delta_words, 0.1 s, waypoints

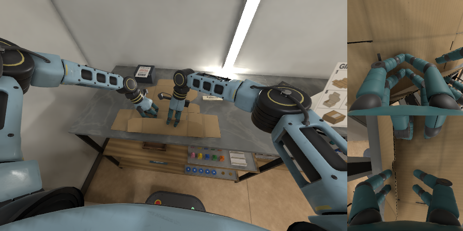R -6 501 364, -22 96 -19, 7 21 97, 42, tips 19 -33 130, 19 24 129, -19 24 129, -19 -40 131. L -104 523 393, 42 91 -4, 90 -42 -11, 0, tips 19 4 130, 19 -6 130, -19 -4 130, -19 5 131. Base. Head 7 53. Camera 541, 0 80 61, 100 0 0

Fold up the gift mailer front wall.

R left 1 up 9 near 11 tipaway 2 open 3t500502500i500505501m500505501r500504500 L down 3 near 1 tipnear 1 open 1t500478487i500532478m500530479r500469478 B500500500 E501499
